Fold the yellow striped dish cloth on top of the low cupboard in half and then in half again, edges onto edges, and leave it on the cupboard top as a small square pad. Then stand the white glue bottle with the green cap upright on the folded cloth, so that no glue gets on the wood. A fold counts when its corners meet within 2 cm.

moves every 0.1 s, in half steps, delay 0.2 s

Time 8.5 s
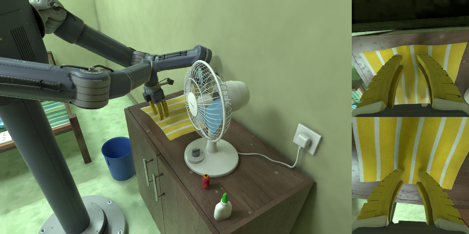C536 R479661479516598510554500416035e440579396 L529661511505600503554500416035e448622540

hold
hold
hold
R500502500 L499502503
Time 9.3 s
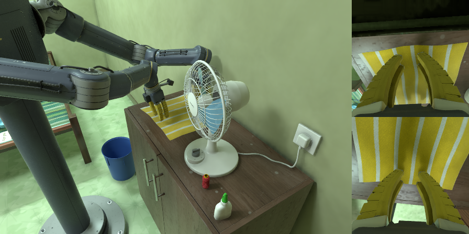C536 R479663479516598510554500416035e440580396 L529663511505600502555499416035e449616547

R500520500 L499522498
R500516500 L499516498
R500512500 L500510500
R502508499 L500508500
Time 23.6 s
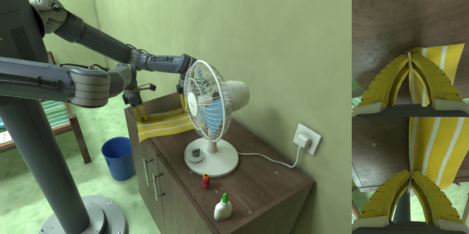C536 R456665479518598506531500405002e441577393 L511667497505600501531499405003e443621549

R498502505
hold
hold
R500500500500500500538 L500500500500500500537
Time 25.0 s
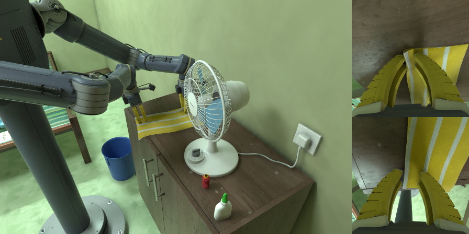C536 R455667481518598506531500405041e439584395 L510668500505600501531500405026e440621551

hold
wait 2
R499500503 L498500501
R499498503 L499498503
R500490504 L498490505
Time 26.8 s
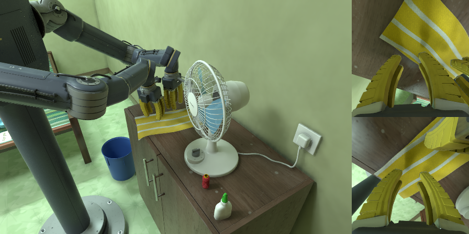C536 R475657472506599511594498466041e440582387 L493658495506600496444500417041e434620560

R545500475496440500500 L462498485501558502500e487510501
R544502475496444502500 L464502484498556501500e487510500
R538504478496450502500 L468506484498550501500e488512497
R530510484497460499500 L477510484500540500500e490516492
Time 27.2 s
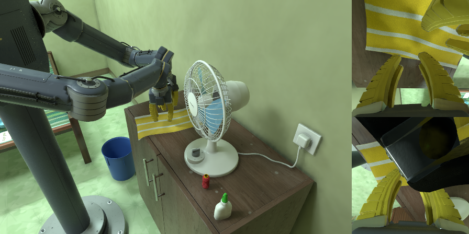C536 R483658467500600509600499505041e439583389 L485658492504600495417500445041e432622560

R519520489497474499500 L486520484500526500500e491520485
R511522495497486499500 L495520489500512500500e492520484
R504512498 L499512494
hold
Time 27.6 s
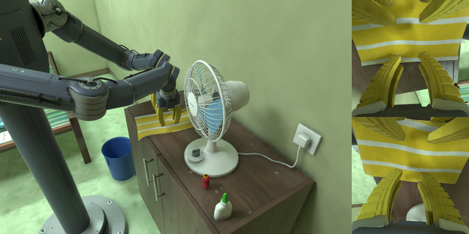C536 R489661464497600507595501531041e438586394 L481661489502600493405500469041e429626558

R500500500
L501500502
hold
R500502500
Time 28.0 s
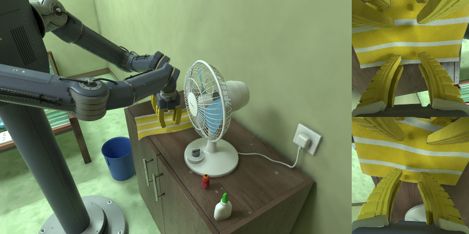C536 R489662464498600506595500531041e438586393 L481661488502600493405500468041e429627557

R502508499 L503508501500502500500
R504516498500502500500 L504516500
R504522500 L507522501500502500500
R506524499502504499500 L507524501500502500500
R504520500 L506520499500502500500
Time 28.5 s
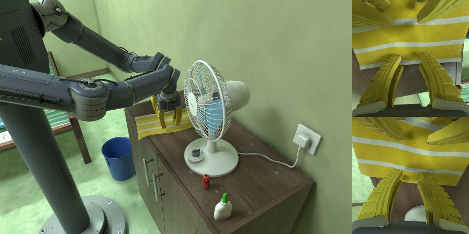C536 R490664464498600506595500530041e437588395 L482664488502600493405500469041e427629556

R504516498 L502516499
R500512500 L500512500
R500508500500500500497 L500508500
R500508500500500500508 L500508500
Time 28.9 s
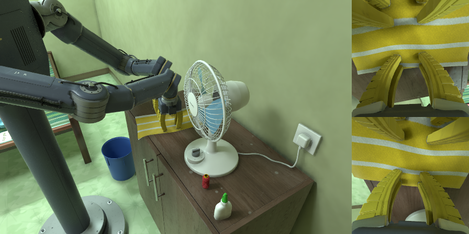C536 R491668464498600507596500529041e437590396 L483668488502600493404500471041e426631555

hold
hold
L498508501
hold
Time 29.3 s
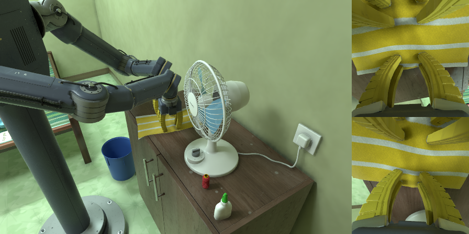C536 R491668464498600507596500529040e437590396 L483668488502600493404500471040e426631554

hold
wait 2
R500508500500500500490 L500508500500500500490
L500508500500500500490
L498508501500500500490
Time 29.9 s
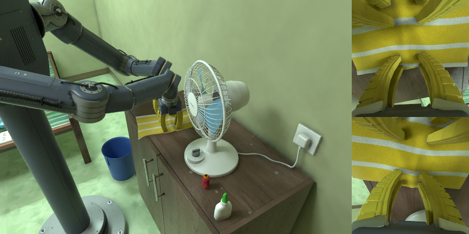C536 R491668464498600507596500529040e437590396 L483668488502600493404500471040e426631554

R500510500
R499510498501500502490
R499508498501500502490 L500506500500500500490
R499508498500500500490 L500506500500500500490
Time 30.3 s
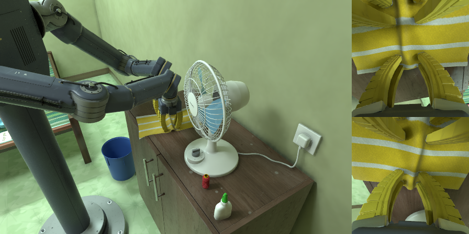C536 R491668464498600507596500529029e437590396 L483668489502600494404500471032e426631554

R500508500500500500490 L497506499498500501490
R500508500500500500490 L497506499498500501490
R500506500500500500492 L500506500500500500491
R497506499500500500493 L500506500500500500492
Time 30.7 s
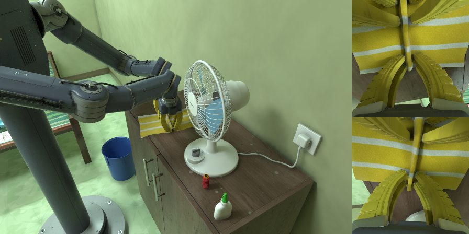C536 R491669464498600507596500529013e436591397 L483668488502600493404500471016e426631554

L500506500500500500495
R500506500 L500506500500500500495
R500508500
L498508501
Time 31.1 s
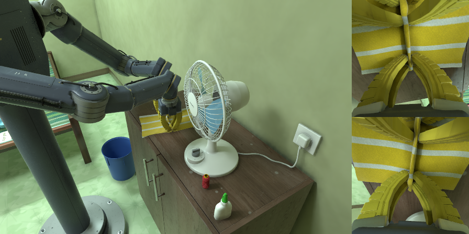C536 R490669464498600506596500529004e436591397 L483669488502600494404500471004e426631554

R499506498503500501490
hold
L498506501501500502490
R500508500500500500500
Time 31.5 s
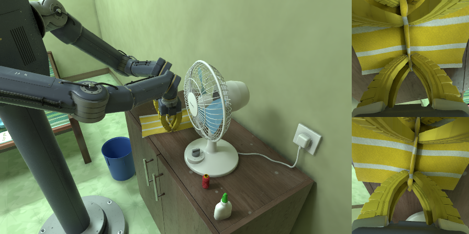C536 R490669464498600507596500529003e436591396 L483669488502600494404500471003e426631554

L498508501
hold
hold
R500504500 L499504498
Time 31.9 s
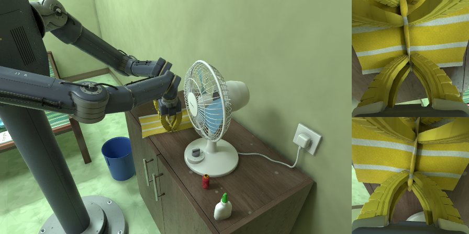C536 R490669464498600507596500529002e436591396 L483669488502600494404500471002e426631554

R500500500 L499502498
R498498501 L499500498
R499498503 L499498498
R501498502 L499498498
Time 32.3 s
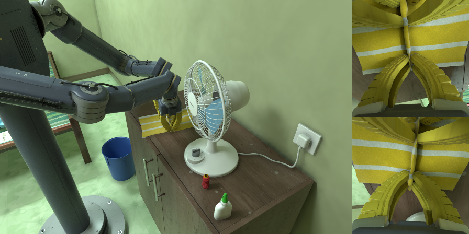C536 R490669464498600507596500529002e436591396 L483669488502600494404500471001e426631554

R500496500 L499496498
R500492500 L500494500
R500488500 L501490502499500498500
R503482505502500495500 L504482505501500493500
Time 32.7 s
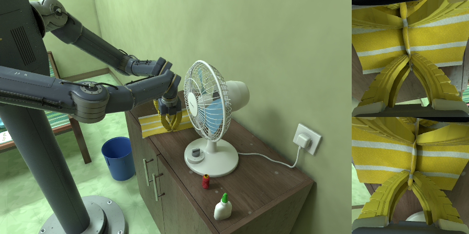C536 R490668464498600507596500529002e437590396 L483668488502600494404500471001e427630554

R508472512503498488500 L507472510504500489500
R513456518505498482500 L511456519505500482500e500486520
R518440525509498476500 L516442526506498475500e498482523
R521432532509498472500 L519434531509498472500e500476529
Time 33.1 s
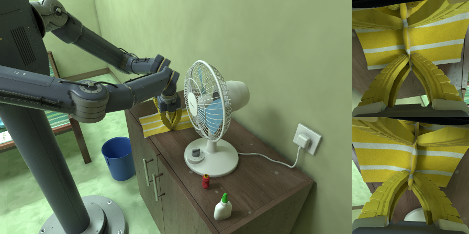C536 R491663466504600509595493530002e438587393 L484663490508600496405506471001e427627557

R524430537509498472500 L524430537509500472500e499472531
R525430545509498472500 L525432545509500472500e495472533
R526432547509500472500 L526436547509498472500e494474534
R527438549510500473500 L526440547508498474500e490476531
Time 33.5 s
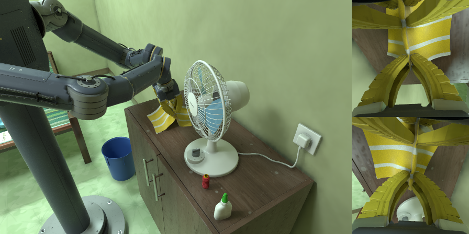C536 R496650472522596514592475530002e440582390 L488650496526596501408525471001e427623562

R525444545510498478500 L525444545508500479500e490480527
R519458537506498484500 L519456537506500484500
R513470527503500488500 L514470525503498488500
R507484515503500492500 L508486512503498492500
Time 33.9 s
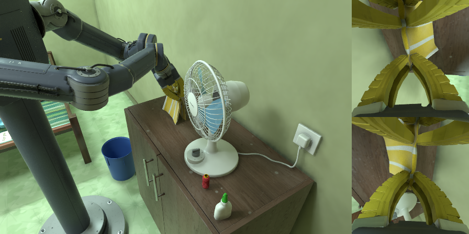C536 R502635483541589521584454528002e441576394 L494635507546589507415546473001e425617570

L502496504
L500500500
R500500500
hold
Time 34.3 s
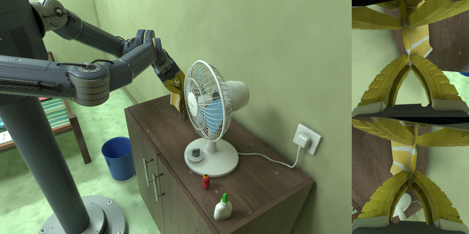C536 R503632486545586523582450527002e441575394 L495632510550586509418550473001e425616571

hold
hold
hold
hold
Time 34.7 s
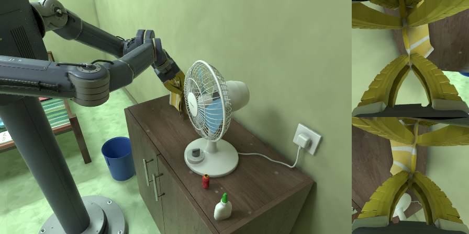C536 R503632486545586523582450527002e441575394 L495632510550586509418550473001e425616571

hold
hold
hold
hold
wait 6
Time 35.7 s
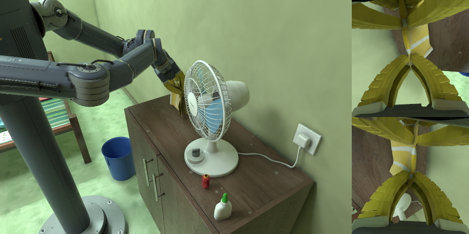C536 R503632486545587523582450527002e441575394 L495632510549586509418550473001e425616571

hold
hold
hold
hold
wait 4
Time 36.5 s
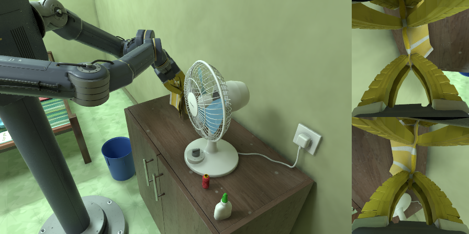C536 R503632486545587523582450527002e441575394 L495632510549586509418550473001e425616571

hold
hold
hold
hold
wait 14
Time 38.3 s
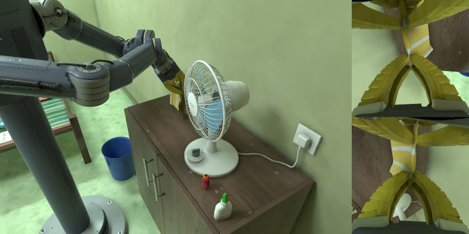C536 R503632486545587523582450527002e441575394 L495632510549586509418550473001e425616571

R484508494497500503500 L485508496498500505500
R468520488495502509500 L467518491496502511500
R457532483494502516500 L456530485496502515500
R450542481494500520500 L449542484493500519500e486504504
R447548481494500520500 L446548483494500520500e481512502
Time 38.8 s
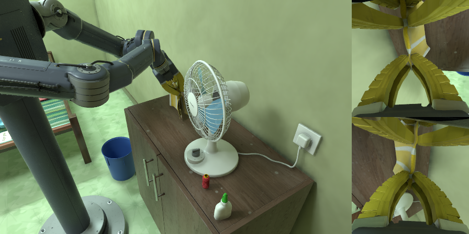C536 R500634485543588521584453528002e441575393 L492634509546588507416546472001e424616572

R446550483492500521500 L446550483494500520500e481512502
R448550482492500521500 L449550484494500520500e481512502
R450550483492500521500 L450550483492500521500e480514500
R450550481494500520500 L449548484494500520500e479516498
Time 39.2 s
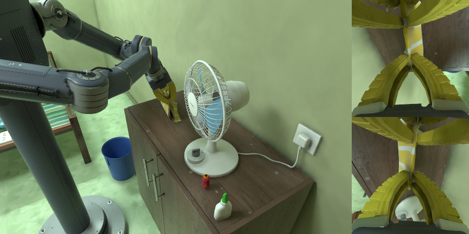C536 R488644481529594517590467529002e440579391 L480644505533594503410533471001e420618573

R448550482494500520500 L449548484494500520500
R448548482492500521500 L448548482494500520500
R448546482493500519500 L446548483493500519500
R446546483493500519500 L446546483493500519500e471522494
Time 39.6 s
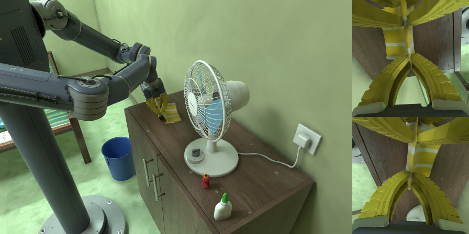C536 R477655477515598512593482531002e439584390 L469655501519598499406517470001e415621573

R448540482495500518500 L448540482494500516500e472522493
R458530486497500512500 L458528486497500512500e478516495
R469518490497500508500 L469516490499500507500e486510498
R484508494 L484508494e493504499
